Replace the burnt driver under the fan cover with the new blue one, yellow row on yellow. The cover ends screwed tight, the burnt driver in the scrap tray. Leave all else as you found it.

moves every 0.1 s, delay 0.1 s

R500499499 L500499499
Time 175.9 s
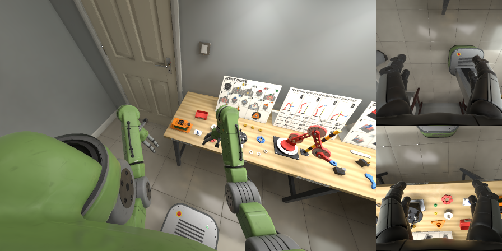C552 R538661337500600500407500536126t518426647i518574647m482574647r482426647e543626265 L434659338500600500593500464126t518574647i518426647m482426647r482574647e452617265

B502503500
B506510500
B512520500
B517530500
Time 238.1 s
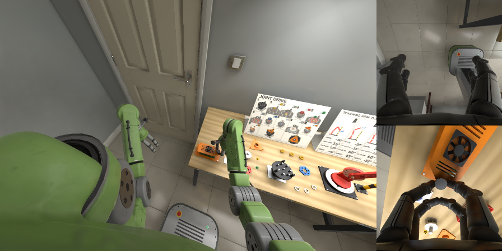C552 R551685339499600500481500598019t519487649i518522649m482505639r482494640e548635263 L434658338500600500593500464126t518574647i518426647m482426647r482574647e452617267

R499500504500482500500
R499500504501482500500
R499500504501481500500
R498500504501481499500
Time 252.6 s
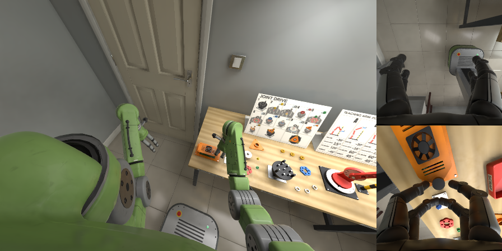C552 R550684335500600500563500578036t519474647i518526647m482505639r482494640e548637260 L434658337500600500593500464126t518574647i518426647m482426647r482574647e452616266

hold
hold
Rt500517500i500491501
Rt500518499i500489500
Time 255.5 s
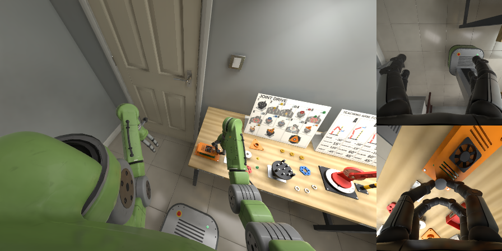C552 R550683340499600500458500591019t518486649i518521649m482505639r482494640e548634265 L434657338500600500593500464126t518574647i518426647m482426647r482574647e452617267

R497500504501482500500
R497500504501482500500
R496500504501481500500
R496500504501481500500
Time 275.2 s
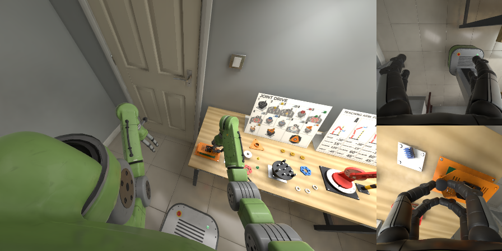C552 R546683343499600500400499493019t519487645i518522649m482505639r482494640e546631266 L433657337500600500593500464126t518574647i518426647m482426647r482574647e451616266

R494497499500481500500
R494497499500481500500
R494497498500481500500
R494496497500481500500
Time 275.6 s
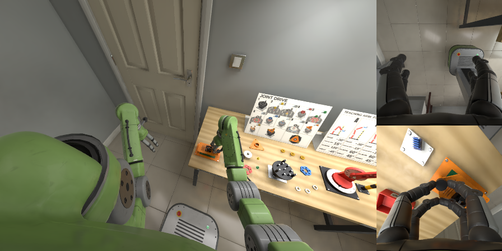C552 R545683343499600500406499466019t519487645i518522649m482505639r482494640e546631266 L433657337500600500593500464126t518574647i518426647m482426647r482574647e451616266

R494497497500481500500
R494497497500482500500
R495497497500489500500
hold
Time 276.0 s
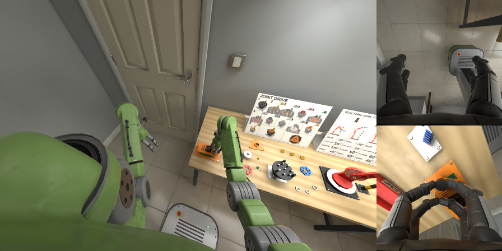C552 R544683342500600500418500442019t519487645i518522649m482505639r482494640e545630265 L433657337500600500593500464126t518574647i518426647m482426647r482574647e451616265

R497497498
hold
R497497498500499500500
R496497497500492500500
R495497496500485500500
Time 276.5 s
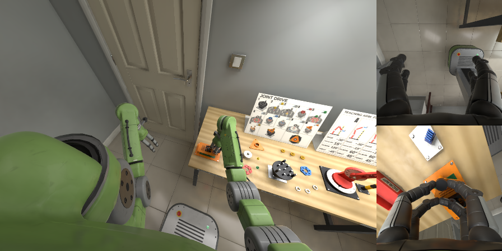C552 R544683342500600500421500439019t519487645i518522649m482505639r482494640e545630265 L433657337500600500593500464126t518574647i518426647m482426647r482574647e451616265

R496497495500482501500
R496497494500482501500
R496497494500482500500
R496497494500481500500
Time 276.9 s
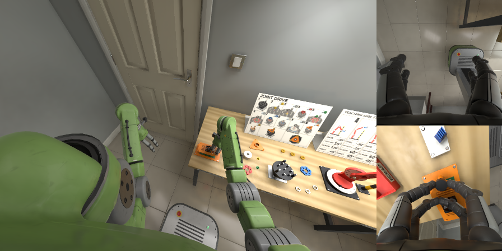C552 R543683341499600500439499421019t519487646i518522649m482505639r482494640e545630264 L433657337500600500593500464126t518574647i518426647m482426647r482574647e451616265

R496497494500481500500
R496497494500482500500
R497498494500482500500
R497498494500481500500
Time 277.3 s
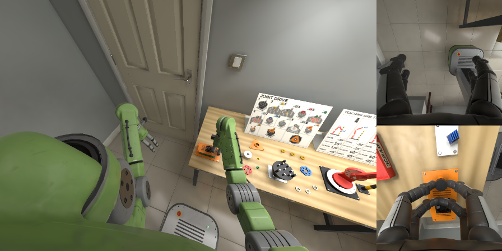C552 R542683340499600500464499407019t519487646i518522649m482505639r482494640e545630263 L433657337500600500593500464126t518574647i518426647m482426647r482574647e451616265

R498498494500481500500
R499498493500482500500
R499498493500482500500
R500498493500481500500
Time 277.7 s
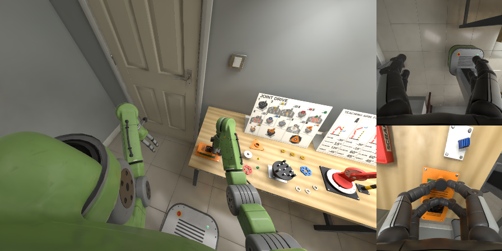C552 R542683339499600500491499400019t519487646i518522649m482505639r482494640e545630262 L433657337500600500593500464126t518574647i518426647m482426647r482574647e452616265

R500498493501481500500
R500498493501482500500
R500498493500482500500
R500498494500482500500
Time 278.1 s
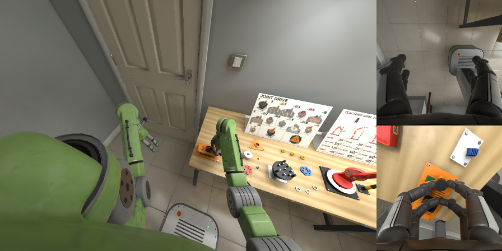C552 R542683338499600500519500402019t519487646i518522649m482505639r482494640e545630261 L434657337500600500593500464126t518574647i518426647m482426647r482574647e452616265

R501498493500482499500
R501498493500481499500
R501498493500481500500
R502498493500482500500
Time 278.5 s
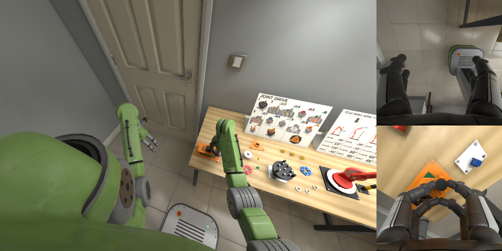C552 R542683336500600500546500411019t519487645i518522649m482505639r482494640e545630260 L434657337500600500593500464126t518574647i518426647m482426647r482574647e452616265

R502498493500482500500
R503498493501482500500
R503498493501482500500
R504498494500482500500
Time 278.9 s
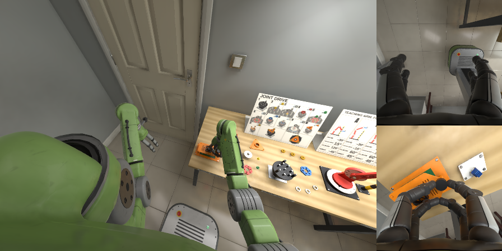C552 R542683335500600500569500427019t519487646i518522649m482505639r482494640e545629258 L434657337500600500593500464126t518574647i518426647m482426647r482574647e452616265

R504498494500482500500
R504498495500482500500
R505498495500481500500
R505498496501481500500
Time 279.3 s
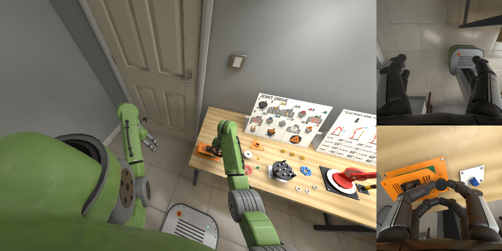C552 R543683334500600499586500449019t519487645i518522649m482505639r482494640e546629258 L434657337500600500593500464126t518574647i518426647m482426647r482574647e452616265

R505498496501482500500
R506498496500482500500
R506498497500482500500
R506498497501482500500
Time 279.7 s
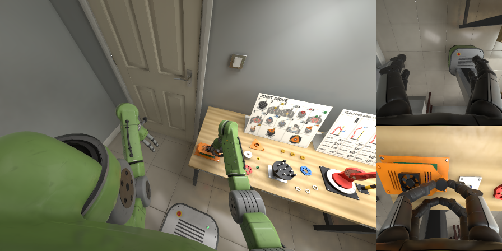C552 R544683334500600499597500475019t519488645i518522649m482505639r482494640e546628257 L434657337500600500593500464126t518574647i518426647m482426647r482574647e452616265

R507498497501482500500
R507498497501482500500
R507498498500481500500
R507498498500481500500
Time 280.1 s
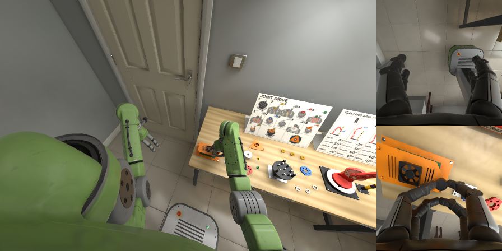C552 R545683334500600500600500503019t519488645i518522649m482505639r482494640e547628257 L434657337500600500593500464126t518574647i518426647m482426647r482574647e452616266

R507498499501482500500
R507498499501482500500
R507497499501482500500
R507498500501483500500
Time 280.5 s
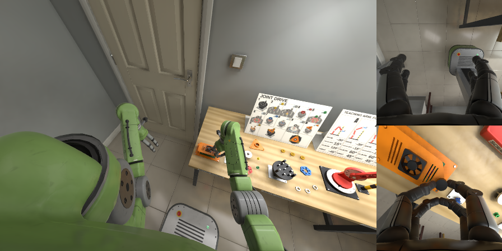C552 R547683334499600500595501531019t519488645i518522649m482505639r482494640e547627257 L434657337500600500593500464126t518574647i518426647m482426647r482574647e452616266

R506498500500489500500
hold
hold
R503497500
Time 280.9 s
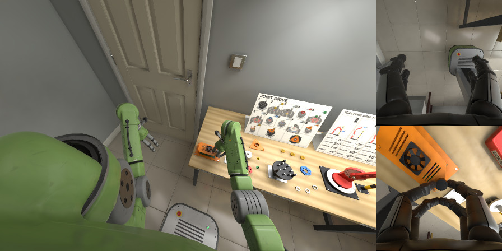C552 R547683334500600499590501543019t519488645i518523649m482505639r482494640e547626257 L434657337500600500593500464126t518574647i518426647m482426647r482574647e452616266

R503497499
R503497498
R502496498
R501496498
R501496497
hold
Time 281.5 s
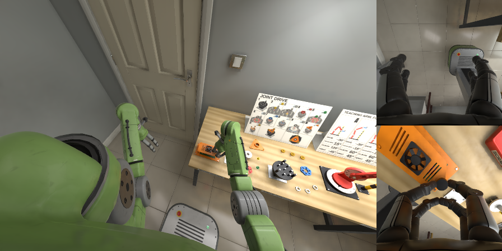C552 R547683333500600499590501543019t519489645i518524650m482505639r482494640e547626256 L434657337500600500593500464126t518574647i518426647m482426647r482574647e452616266

hold
R501497499
R501499499
hold
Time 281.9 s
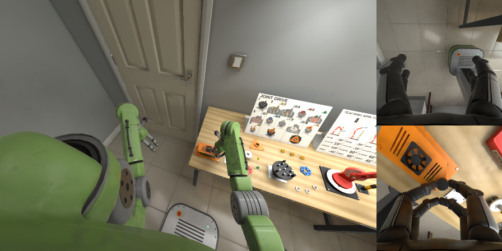C552 R547683333500600499590500543019t519490645i518525650m482505639r482494640e547626256 L434657337500600500593500464126t518574647i518426647m482426647r482574647e452616265

hold
hold
Rt500483500i500506500
Rt500486498i500509500
Rt500487497i500512500
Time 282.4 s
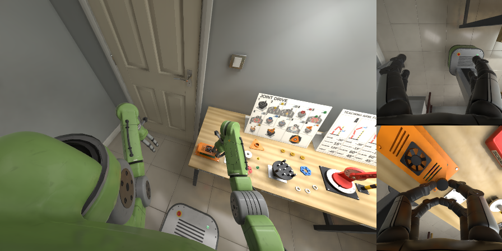C552 R547683334500600500590500543026t519484644i518526650m482505639r482494640e547626257 L434657337500600500593500464126t518574647i518426647m482426647r482574647e452616266

Rt500491501i500505499
Rt500497503i500499498
Rt500499504
Ri500498498
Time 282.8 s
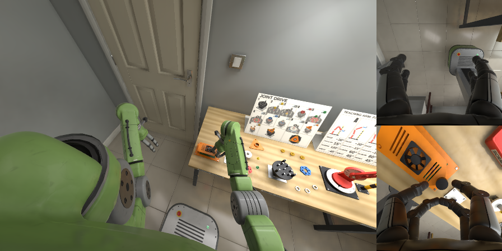C552 R547683334500600500590501543043t519473645i518532648m482505639r482494640e547626257 L434657338500600500593500464126t518574647i518426647m482426647r482574647e452616266

hold
hold
R498499498500516500500
R496500498500532500500
R496500499500539500500
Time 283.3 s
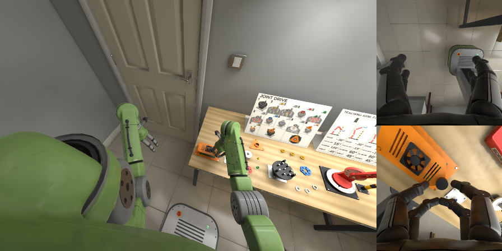C552 R546683333499600500594501534041t519473646i518531647m482505639r482494640e546626257 L434657338500600500593500464126t518574647i518426647m482426647r482574647e452616266

R496500500500539500500
R496500501500539500500
R496500502500539500500
R496500502500539500500
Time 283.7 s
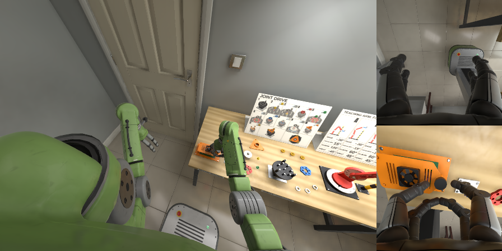C552 R544683334499600500597501477041t519473646i518531647m482505639r482494640e546628257 L434657338500600500593500464126t518574647i518426647m482426647r482574647e452616266

R496499502500538500500
R496499502500538500500
R496499503500539500500
R497499504500539500500
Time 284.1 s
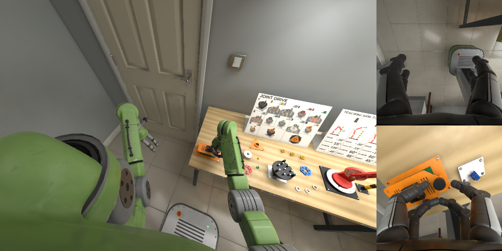C552 R542683335499600500569500427041t519473646i518531647m482505639r482494640e545629259 L434657338500600500593500464126t518574647i518426647m482426647r482574647e452616266

R498499504500539500500
R499499504500539500500
R499499505500539500500
R500500505500539500500
